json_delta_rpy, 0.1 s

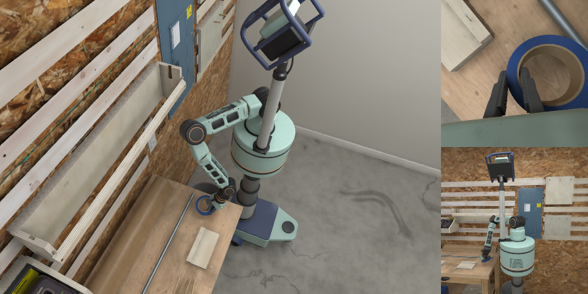R 146 440 46, 32 41 -85, 86 -50 9, 19. Camera -110 1159 1642, 18 -59 -79, -93 -36 5

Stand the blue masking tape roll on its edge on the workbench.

{"arm": {"position": {"x": 0.8, "y": -6.0, "z": 2.6}, "rotation": {"roll": -3.9, "pitch": 1.0, "yaw": 1.0}, "grip": 0.00}}
